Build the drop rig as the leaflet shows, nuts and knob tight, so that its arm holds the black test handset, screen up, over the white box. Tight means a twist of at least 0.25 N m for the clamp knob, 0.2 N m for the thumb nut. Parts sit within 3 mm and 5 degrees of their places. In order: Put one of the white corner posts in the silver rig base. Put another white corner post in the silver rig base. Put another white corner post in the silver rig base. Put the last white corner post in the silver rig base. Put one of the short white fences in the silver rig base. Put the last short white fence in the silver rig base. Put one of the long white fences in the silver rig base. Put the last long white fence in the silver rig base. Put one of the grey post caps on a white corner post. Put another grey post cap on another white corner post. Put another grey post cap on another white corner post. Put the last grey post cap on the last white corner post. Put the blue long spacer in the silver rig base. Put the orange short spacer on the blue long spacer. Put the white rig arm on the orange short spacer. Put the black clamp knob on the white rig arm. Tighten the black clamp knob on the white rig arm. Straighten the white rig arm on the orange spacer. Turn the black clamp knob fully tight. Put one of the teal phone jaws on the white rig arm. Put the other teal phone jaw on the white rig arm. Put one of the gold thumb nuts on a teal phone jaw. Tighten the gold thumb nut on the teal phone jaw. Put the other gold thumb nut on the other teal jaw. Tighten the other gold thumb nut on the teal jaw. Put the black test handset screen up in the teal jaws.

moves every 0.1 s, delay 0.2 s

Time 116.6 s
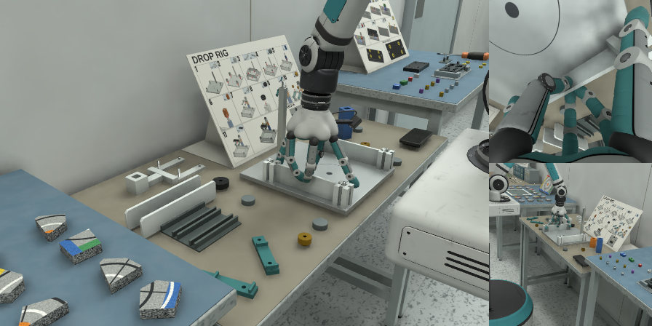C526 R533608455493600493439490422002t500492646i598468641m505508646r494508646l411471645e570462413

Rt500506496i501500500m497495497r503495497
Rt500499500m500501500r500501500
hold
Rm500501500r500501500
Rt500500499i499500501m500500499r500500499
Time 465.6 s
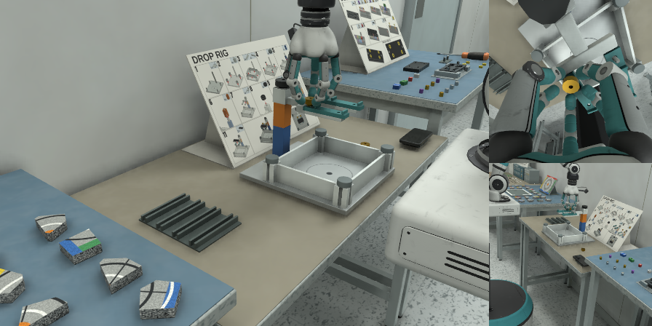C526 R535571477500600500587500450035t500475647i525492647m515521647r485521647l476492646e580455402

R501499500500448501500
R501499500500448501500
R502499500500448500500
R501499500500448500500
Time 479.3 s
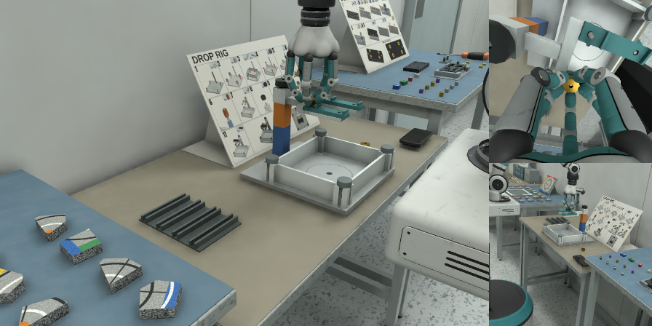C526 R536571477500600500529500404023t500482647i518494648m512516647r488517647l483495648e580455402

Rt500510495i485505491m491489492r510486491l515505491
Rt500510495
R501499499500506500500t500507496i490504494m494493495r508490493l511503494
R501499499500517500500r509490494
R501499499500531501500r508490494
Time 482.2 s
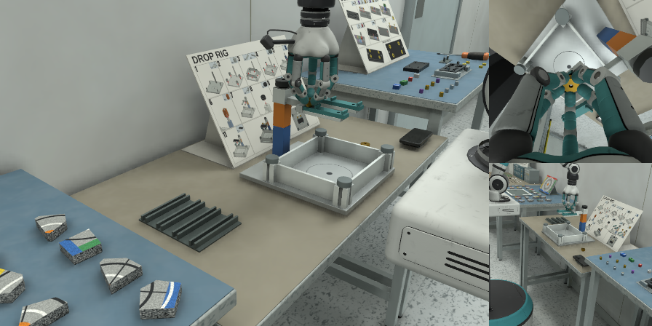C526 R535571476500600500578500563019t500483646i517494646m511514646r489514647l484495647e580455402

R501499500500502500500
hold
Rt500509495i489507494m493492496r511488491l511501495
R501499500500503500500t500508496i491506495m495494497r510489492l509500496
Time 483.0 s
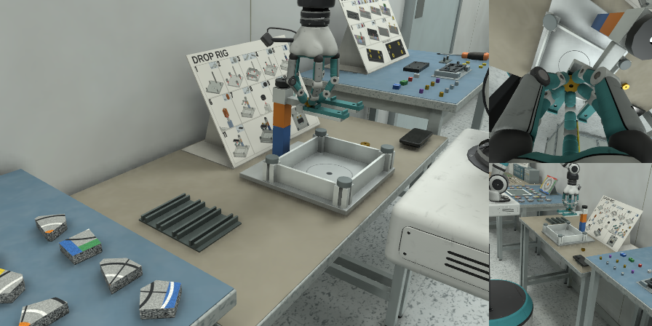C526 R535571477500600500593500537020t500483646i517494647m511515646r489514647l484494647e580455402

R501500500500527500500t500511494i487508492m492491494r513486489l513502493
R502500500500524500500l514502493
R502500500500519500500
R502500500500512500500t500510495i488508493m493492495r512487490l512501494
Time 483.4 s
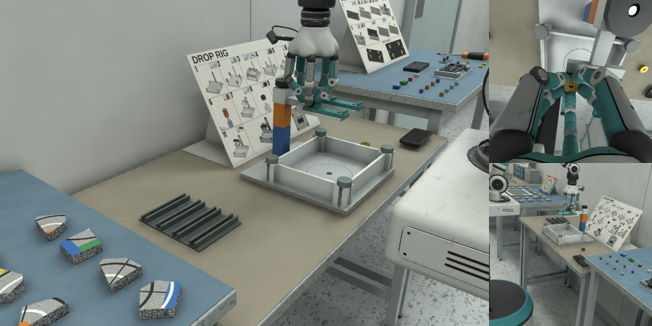C526 R535571477500600500600500505019t500483646i517494646m511514646r489514647l484495647e580455402

Rt500511494i487508492m492491494r513486489l513502493
hold
hold
R502500500500505500500t501514492i483510489m489487491r515482485l518503490
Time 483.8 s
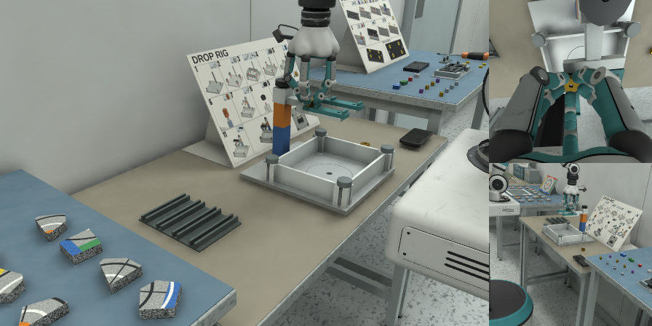C526 R535571477499600500599501485019t500483646i517494646m511514646r489514647l484495647e580455402

R501500500500511500500t501515491i482510488r516481484l519503489
R501500500500517500500t501515491m489486490
R502500499500522500500t501515491
R502500499500524500500
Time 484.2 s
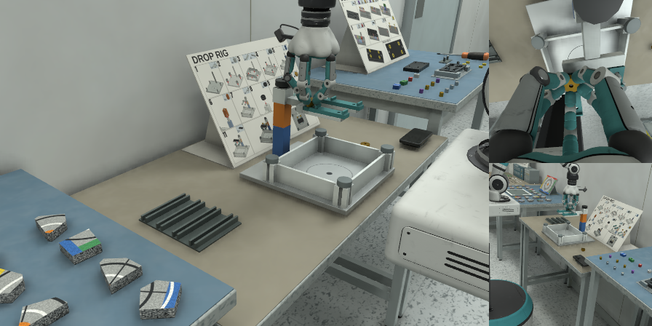C526 R535571477499600500597501477018t500484646i517494646m511514646r490514646l484495646e580455402

R502500499500524500500
R502500500500519500500
R501502500500514500500t500505498i486506492m491490493r509488492l514505492
R501502500499508499500t500506497i485507491m490490492r509487491l514505491
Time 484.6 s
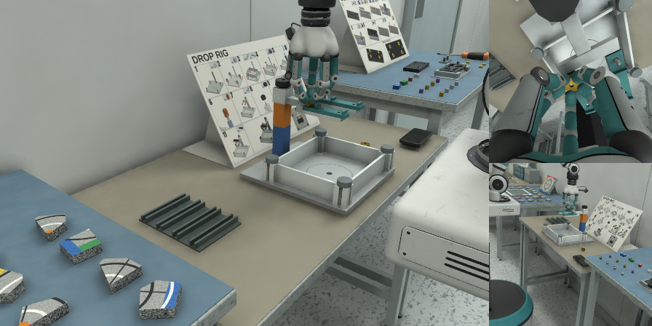C526 R535570477499600501584501446011t500489643i515494645m510511644r492512645l487496645e581455402

Rt500507496i484507490m489489491r509486490l515505490
R502503500500500500500t500508495i483508489m488488490r510485489l516505489
hold
hold
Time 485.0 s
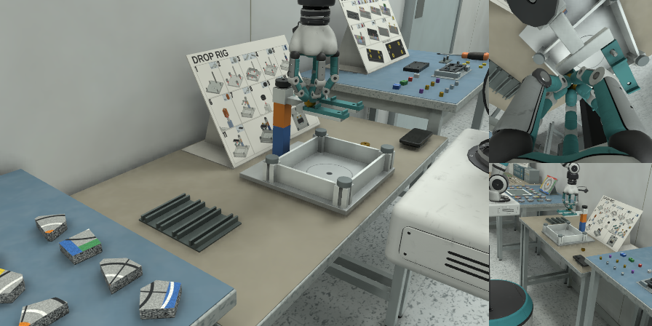C526 R535570477500600500576500435011t500489643i515493645m511511645r493512645l487496645e580455402

hold
Rt500500498i491505493m493495494r505492494l508502494
Rt500486502i507500499m503507500r494506500l491497500
Rt500478503i518496501m509517502r487516502l480494502
Rt500477504i521496502m511519503r486519502l478493502
Rt500485502m509513502r489515502l481494502
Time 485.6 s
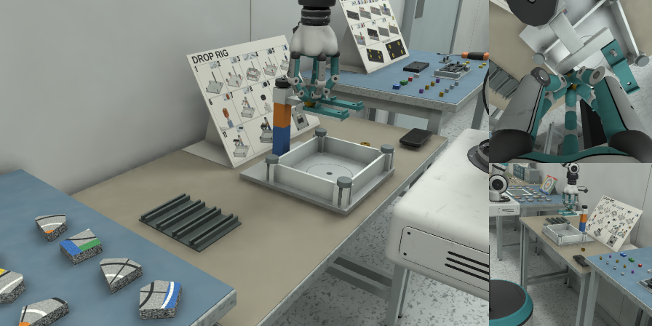C526 R535570477500600501576501435013t500487643i515493644m511511644r492512644l486495644e580455402

Rt500494501i507498501r495507501l492497501
Rr499502500l498499500
R501499500500498500500l501500500
R501499500500489500500
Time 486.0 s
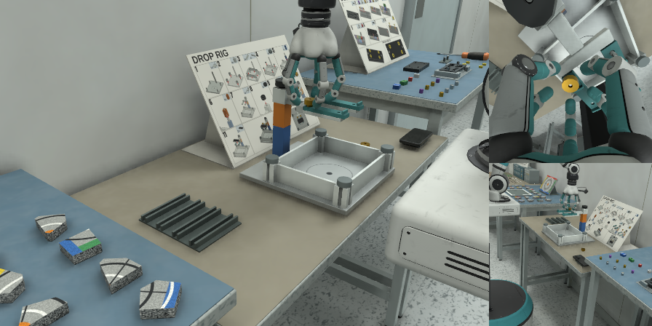C526 R536571477500600500576500435056t500464647i534489646m521529646r479529646l465489646e580455402

R501499500500478500500
R501499499500465500500
R501499499500455500500
R501499500500451500500
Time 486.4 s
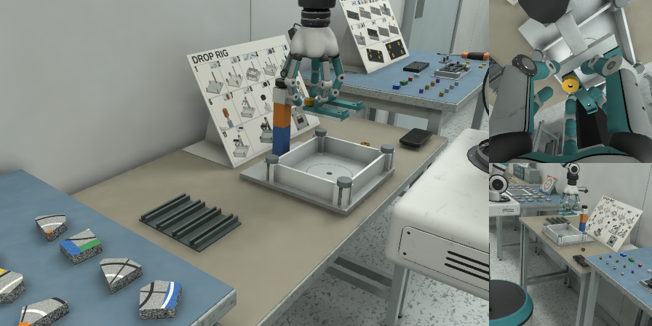C526 R536571477500600500586500449057t500463647i535489647m522529646r479530646l465489646e580455402

R501499500500450500500
R501500500500449500500
R501499499500449500500
R501499499500450500500
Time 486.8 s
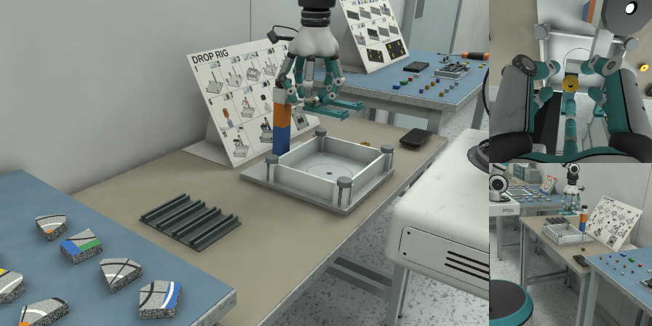C526 R536571477500600500598500517057t500463647i535489647m522529646r479530646l466489646e580455402

R501499500500450500500
R501499500500449500500
R501499500500451500500
R501500500500460500500
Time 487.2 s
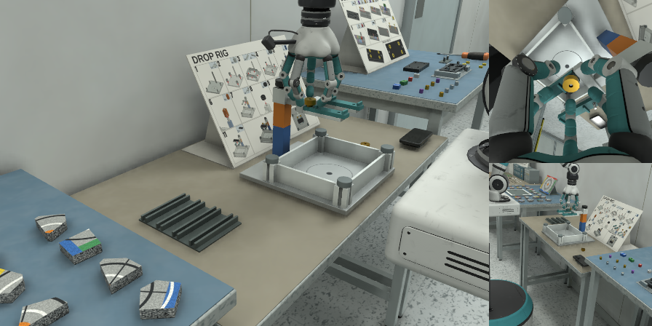C526 R536571477500600500559500581057t500463647i535489647m522529646r479530646l466489646e580455402

R501500500500471500500
R501501500500485500500
R501501499500495500500
R501502499
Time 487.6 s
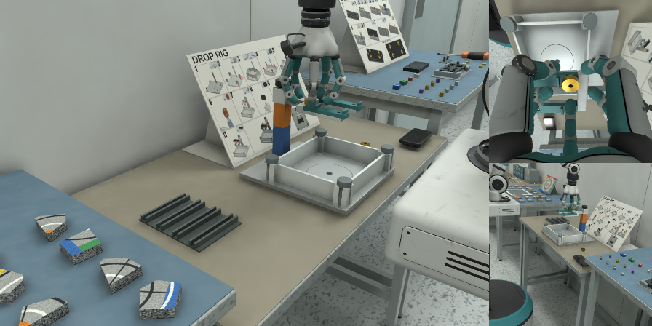C526 R536571477500600500503500600057t500463647i535489647m522529646r479530646l466489646e580455402

R501502500
hold
hold
hold
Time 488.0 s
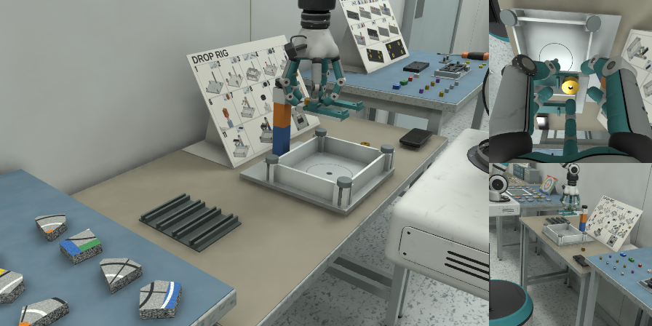C526 R536572477500600500498500600057t500463647i535489647m522529646r479530646l466489646e580455403

R501499500500501500500
R501499500500502500500
R501499500500503500500
hold
R501499499500501500500
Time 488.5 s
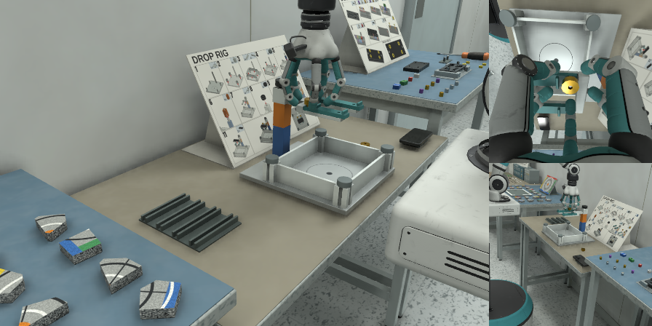C526 R536572477500600500500500600057t500463647i535489647m522529646r479530646l466489646e580455403

hold
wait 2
Rt500507502m497496501r503496501
Rt500508502
Rt500508501m497496501r503496501
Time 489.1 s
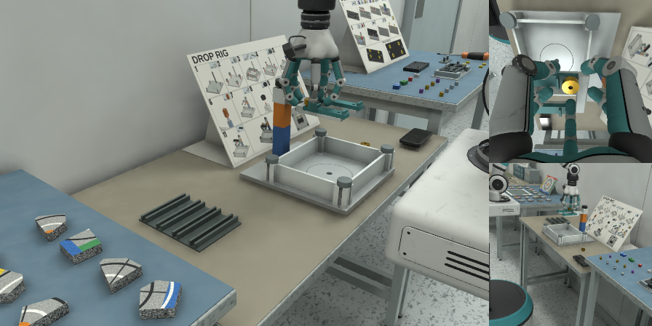C526 R536572477500600500502500600057t500464647i535489647m522529646r479530646l466489646e580455403

Rt500508501m497496501r503496501
Rt500509501m497496501r503496501
Rt500509500m497496501r503496501
Rt500512498m497496501r503495501
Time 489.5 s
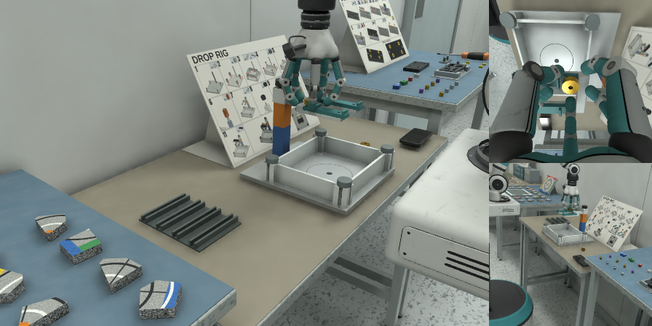C526 R536572477500600500502500600042t500474649i535489647m518525648r482525648l466489646e580455403

Rt500514496m497496500r503495500
Rt500514495m497496500r503495500
Rt500516493m497496500r503496500
Rt500517492m496495500r503496500
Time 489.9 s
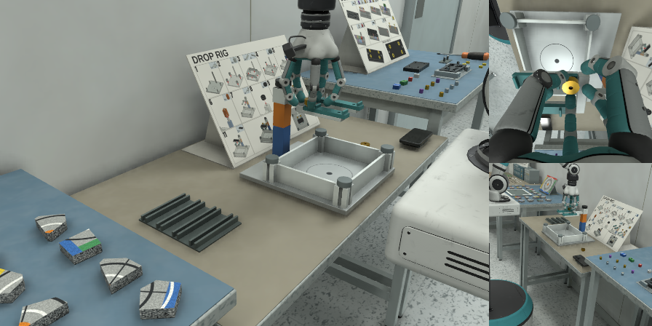C526 R536572477500600500502500600029t500483649i535489647m515521649r485520649l466489646e580455403

Rt500518491m496495499r504495499
R501498504501501501500t500519489m495494498r504495499
R501499504501504501500t500521487m494493497r504494499
R500499504501507500500t500522485
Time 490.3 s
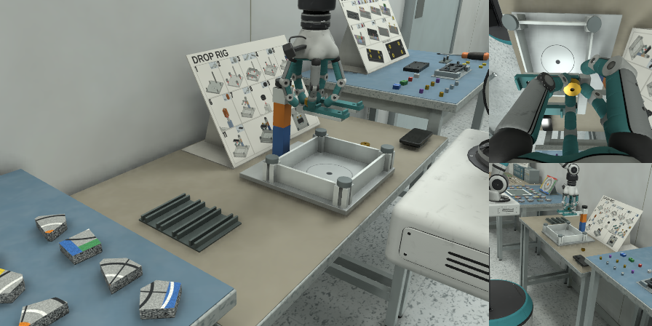C526 R536572476500600500502500600022t500487649i535489647m513518650r487517650l466489646e580455402

R500499504500510500500r504493498
R501498504500514500500t500522485
R501498504501516501500t500522485m494494497
R501498504501515501500
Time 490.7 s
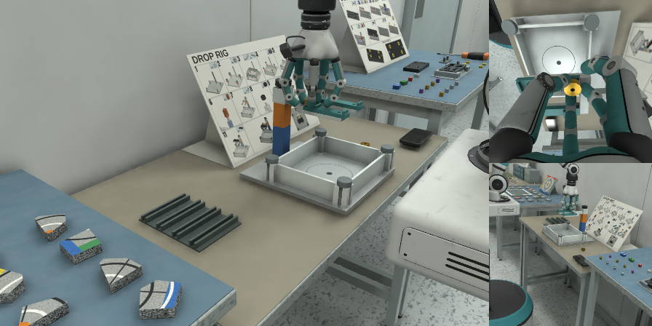C526 R536572476500600500511500599021t500488648i535489647m514517650r488518651l466489646e580455402

R501498504500513500500
R500499504500510500500
hold
hold
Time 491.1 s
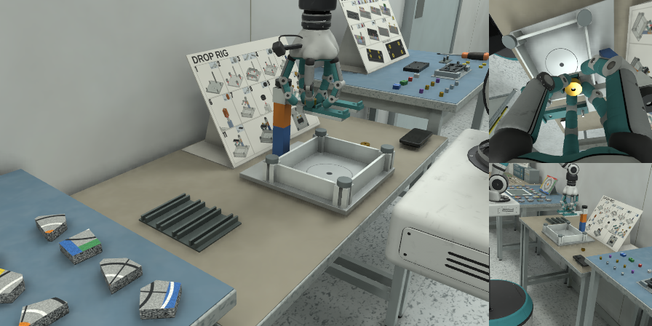C526 R536572476500600500532500595021t500488648i535489647m515517650r489519651l466489646e580455402

Rt500517490m494496498r502494498
Rt500506497m498499499r501498499
R501497504t500499500m500501500r499500500
R501494504i501500500r499501500l499500500
R501491503500499501500t500501499i502499500m500501500l498499500
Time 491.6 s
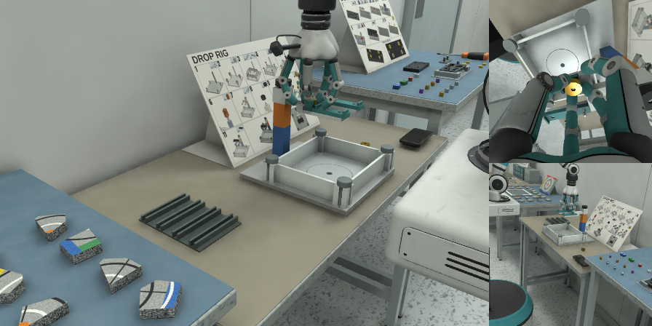C526 R536572476500600500535500594023t500487648i535489647m516517650r489519651l466489646e580455402

R501488501500496500500t500502498m501501500r499502500
R501487500501491500500t500501498i504499500m502503500r498503500l496499500
R500487500500486500500t500494498i506498500m503505498r496504498l494498500
R500488500500484500500t500487499i509497500m503507497r494506497l491497500
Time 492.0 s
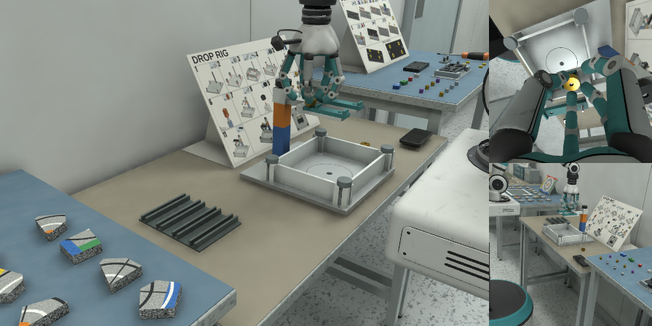C526 R536569477500600500533500594025t500484648i536488647m516518650r488520651l464488646e581455401

R500489500500484500500t500484500i511496500m503508497r493507497l489497500
R501491500500486500500t500485500i511496500m504509498r493508498l488496500
R501493500500490500500m503506499r495505499l492498500
Ri503499500l497499500
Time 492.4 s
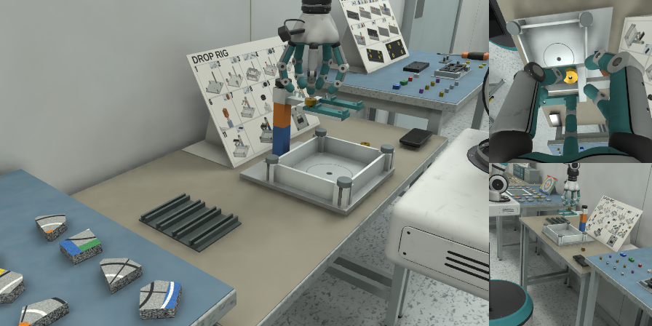C526 R536564477500600500511500599041t500474647i544486647m518523648r484525648l456485647e582454399

hold
Ri498501500l502501500
Ri497501500l503501500
Ri497501500l503501500
Ri497501500l503501500
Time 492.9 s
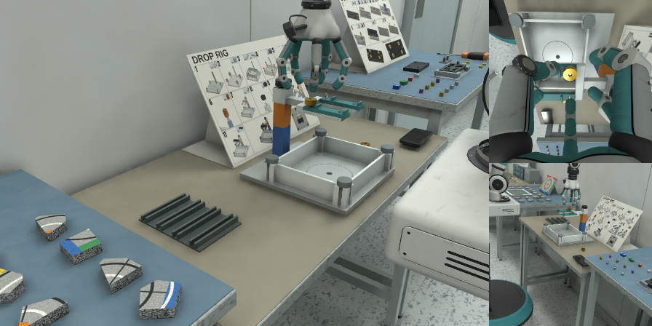C526 R535563477500600500502500600056t500464647i550484647m521529647r479530647l450484647e582454399

Ri497501500l503501500
Rt500498501i500500501m501501501r499501500l500500501
Rt500486504i517495502m508511504r492511503l483494502
Rt500468505i537488499m519526505r483524504l458486497
Rt500454500i551483490m524534501r473537500l446482488
Rt500462496i545485484m523532496r478530497l452485482
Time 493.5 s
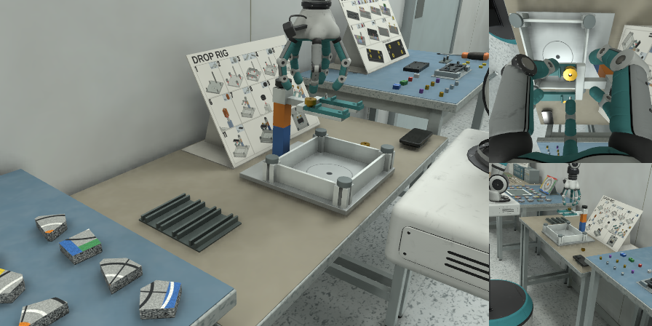C526 R535563477500600500502500600082t500450651i562480649m529540651r472539650l437479649e582454399

Rt500477495i528491486m516522494r484522495l476492487
Rt500488497i514496490m508511496l488496491
Ri508498494l494498494
Rt500498499i506498496
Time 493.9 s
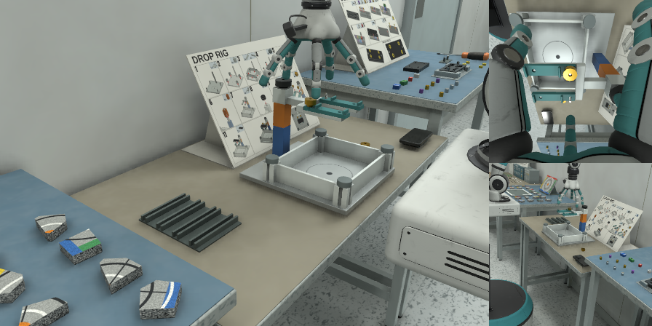C526 R535563477500600500502500600157t500413647i605466635m551570647r450570648l393465634e582454399

Rt500501500m501501500
Rt500505500i502499498m498497500r502497500
Rt500507500m496494500r504494500
Rt500510500m494492500r505492500
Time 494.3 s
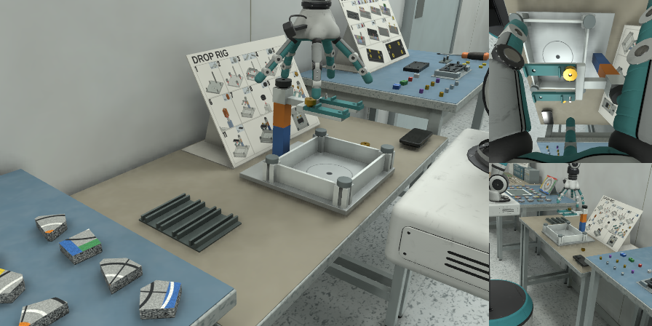C526 R535563477500600500503500600158t500409647i612464630m553573646r448573647l388464629e582454399

Rt500510500m494492500r506492500
Rt500509500m494491500r506492500
Rt500507500m494491500r506491500
Rt500506500m493491500r507491500
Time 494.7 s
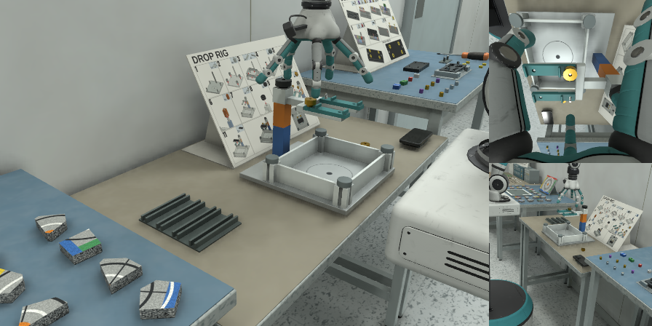C526 R535563477500600500503500600140t500422647i610464632m546563647r454563647l388463629e582454399

Rt500506500m493491500r507491500
Rt500506500m493491500r507491500
Rt500507500m493491500r507491500
Rt500508500m493491500r507491500
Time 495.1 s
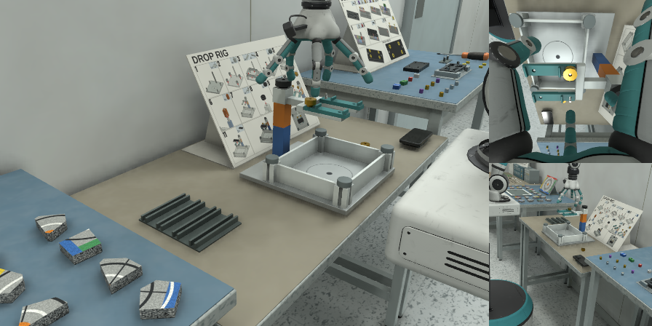C526 R535563477500600500503500600117t500430647i610464632m538552647r462552647l388463629e582454399

Rt500509500m493490500r507490500
Rt500509500m493490500r507490500
Rt500508500m493490500r507490500
Rt500509500m493490500r507490500
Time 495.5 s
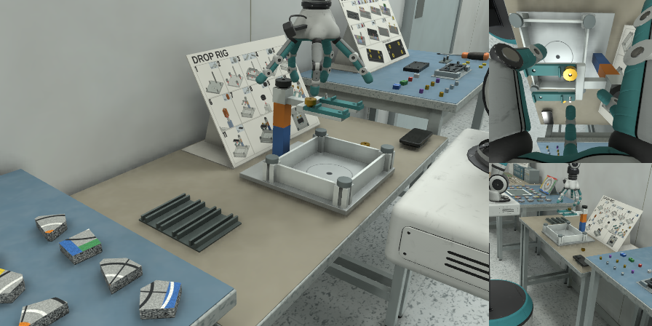C526 R535563477500600500502500600092t500440647i610464632m530541647r470542647l388463629e582454399

Rt500509500m493491500r507490500
Rt500511500m497495500r503495500
Rt500511500m497496500r503496500
Rt500511500
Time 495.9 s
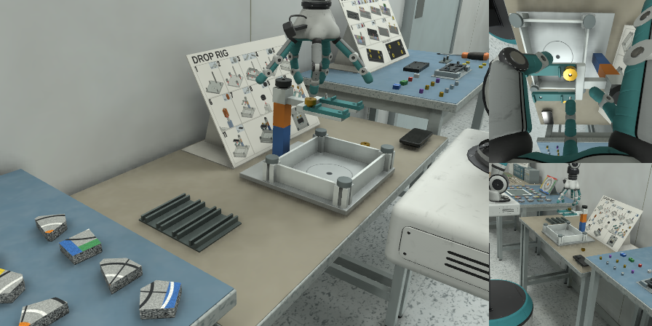C526 R535563477500600500502500600067t500451647i610464632m522530647r478530647l388463629e582454399

Rt500502499
Rt500506498i502500498m496495498r504495498l500500501
Rt500502500i503499497m500500499r500499500l499500500
Rt500504501m501501500
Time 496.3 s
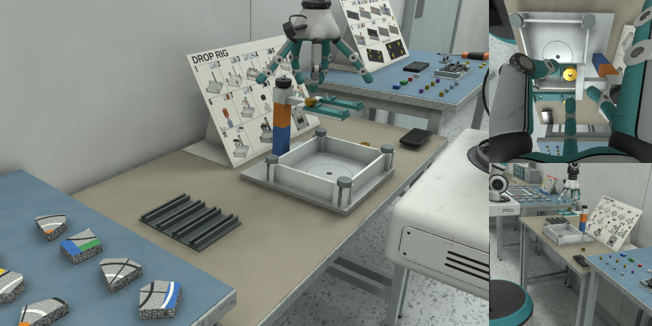C526 R535563477500600500503500600056t500460647i610464632m520527647r480528647l388463629e582454399

Rt500503501i503499497l501500501
R501500499t500504498i502499498m498497499r502497498l502500502
R501502499t500502500i503499497m500501500r500501500l500500499
R501505499
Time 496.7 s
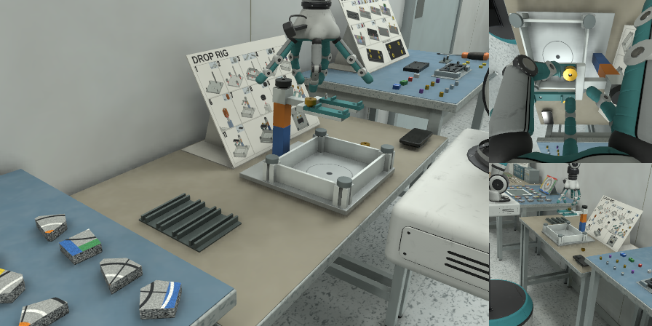C526 R535563477500600500503500600052t500465647i610464632m520527646r480527647l387463629e582454399

R501509500t500499501m501502501
R501512500l496499496
R502512500l496499496
R502509500
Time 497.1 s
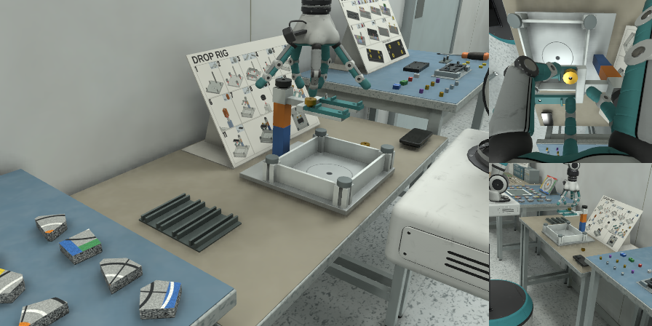C526 R535566477500600500502500600051t500466647i611464631m520528646r481527647l391464632e582454400

R501507500l496499496
R500505500
R501505500
R501504500
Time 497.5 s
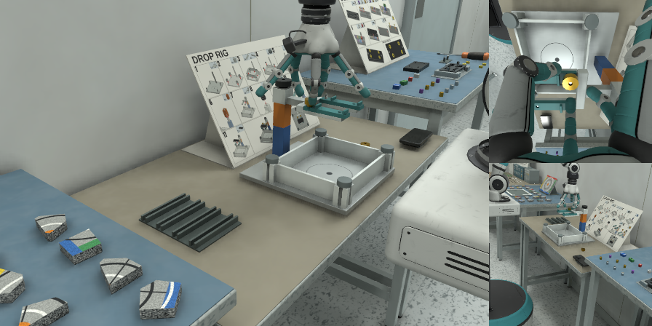C526 R536570477500600500503500600052t500466647i611464631m520528647r480527647l389464631e581455401

R501503499
hold
hold
hold
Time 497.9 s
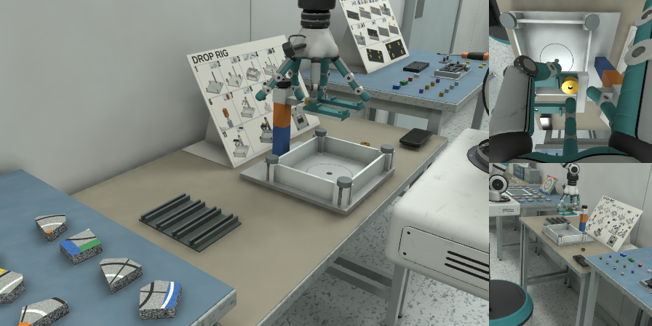C526 R536572477500600500503500600052t500466647i611464631m520528647r480527647l389464631e580455402

Rt500503500m498497500r502497500l498499498
R501500499t500507500m496494500r504494500
Rt500510500m494492500r506492500
Rt500511500m494491500r507491500
Rt500511500m493490500r507490500
Rt500511500m493490500r507490500
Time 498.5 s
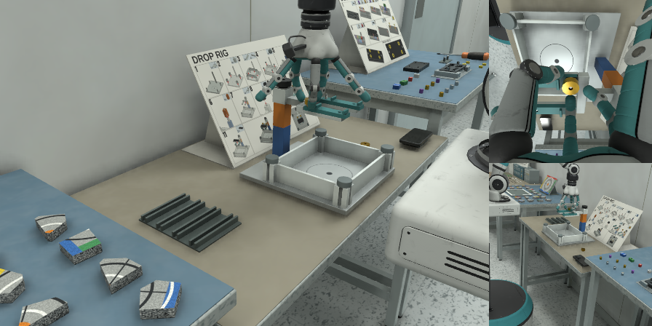C526 R536572477500600500503500600037t500474647i611464631m516522647r485521647l388464630e580455402

Rt500505498i501500499m497495498r503496498l499500499
Rt500509494i499500501m495492494r506492493l502501502
Rt500516488i496501503m491488489r510487488l505502504
Rt500511493i494502505m493491493r508490493l507502506
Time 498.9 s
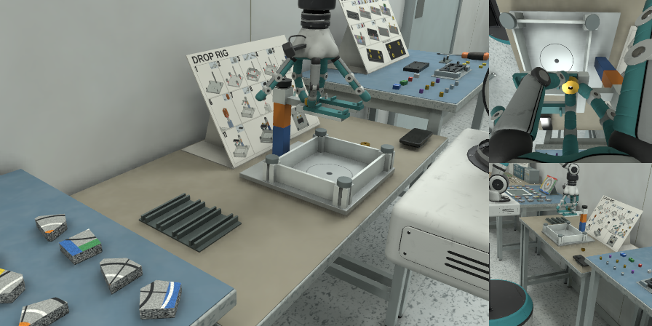C526 R536572477500600500503500600021t500483646i610464632m511515647r489515647l389464631e580455402

Ri493502505l507502506
Ri494502505l505501504
Ri494502504
Ri494502504r508490493l503501502
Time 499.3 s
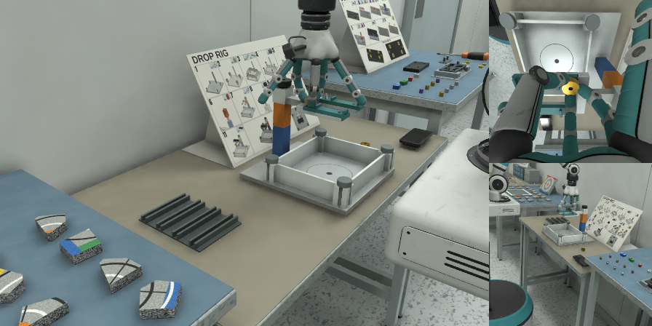C526 R536572477500600500503500600020t500484645i604466637m511515646r489515646l396466637e580455402

hold
Ri495502503m493492494
Ri495502503
hold
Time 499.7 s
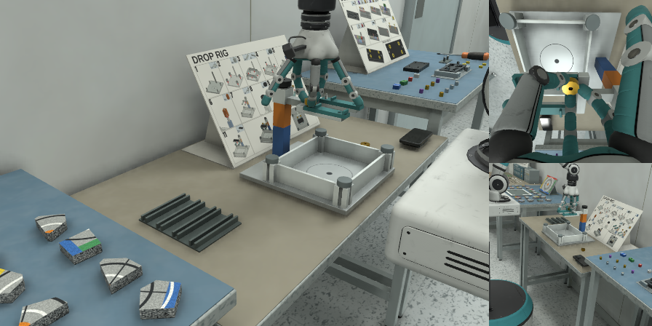C526 R536572477500600500503500600020t500484645i597468641m511515646r489515646l403468642e580455402

Ri496501502m492492494
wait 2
Ri498501501
hold
R501498500500503500500
R501498500500506500500
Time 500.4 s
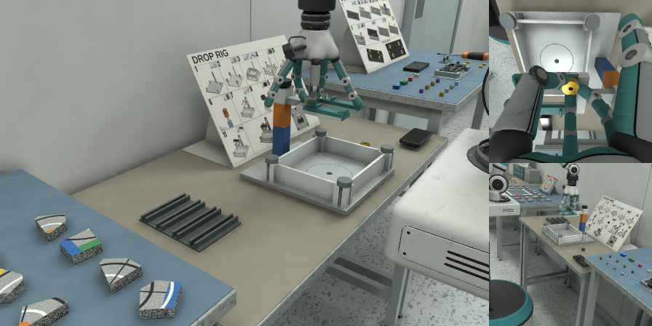C526 R536572477500600500503500600020t500484645i591470644m511515646r489515646l403468642e580455402

R501498499500511500500i498500500
R500498499500514501500
R500498500500513501500
R501497500500510500500t500512493m489491493r507488493
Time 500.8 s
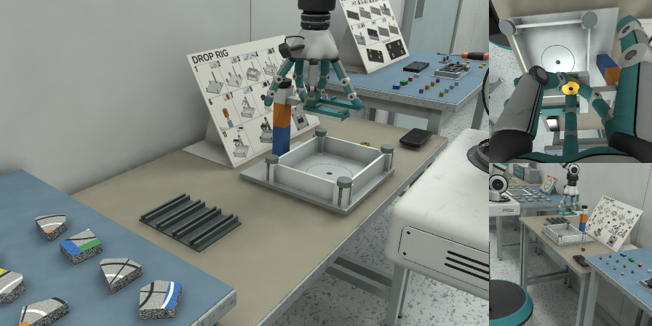C526 R536572477500600500514500599020t500484645i589471645m512514646r490516646l403468642e580455403

Rt500515491m487491492r507486492
R500498500500502500500t500516489m485490490r507484490
Rt500516490
hold
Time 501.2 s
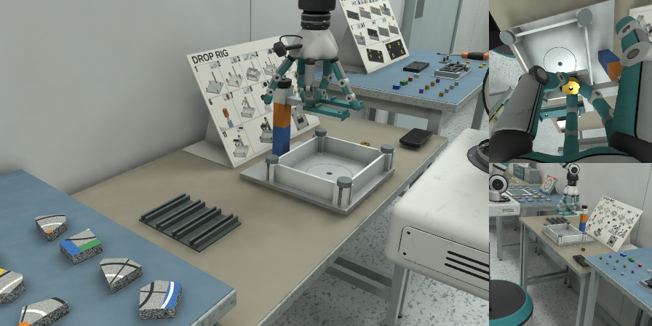C526 R536572477500600500526500597020t500484645i589471645m513513646r491516646l403468642e580455403

hold
R501497500501503500500
R501497500501506500500
R500498499500510501500
